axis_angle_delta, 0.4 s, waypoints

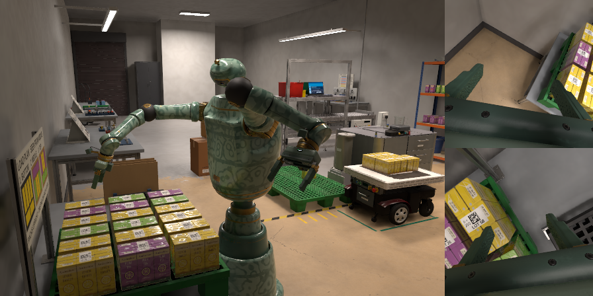R 637 -298 332, 31 -15 -94, -45 -89 -1, 85. L 220 558 515, 74 16 -66, 21 -98 0, 110. Base. Camera 879 1296 838, -49 -84 -22, -86 50 0

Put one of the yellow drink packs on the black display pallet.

right position: 0.0 0.0 0.0; rotation: -0.80 -0.21 0.56 0.4
left position: -0.1 0.1 0.0; rotation: -0.90 -0.42 0.13 0.1
base: 3.2 11.0 9.4
